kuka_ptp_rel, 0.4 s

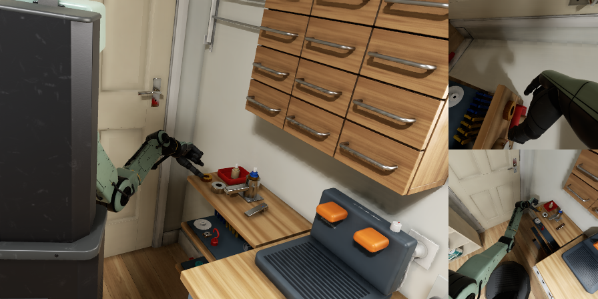R joints 22 31 71 -37 -51 -26, 719 -413 48, -10 -81 -58, 99 -12 -1, 62, tips 19 1 148, 19 111 150, 8 53 89, -13 48 79. Torso joints 553. Base. Camera -593 -187 701, 90 -21 -38, -16 -97 16

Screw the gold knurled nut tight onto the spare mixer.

PTP_REL {A1 0.18, A2 0.14, A3 -0.06, A4 0.22, A5 0.02, A6 -0.25}
GRIP(61.1)
